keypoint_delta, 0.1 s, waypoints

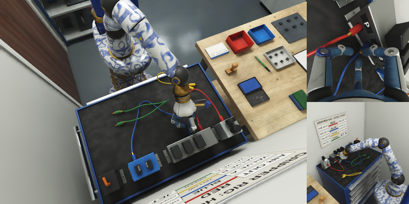R 144 736 159, 24 79 -57, -63 -32 -71, 23, tips 0 -20 133, 17 9 132, -15 11 132. Base. Camera 786, -1 94 35, 100 1 0

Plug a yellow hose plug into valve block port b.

R494493513501504505496501498t500499499i502501501m497501500 B500500500
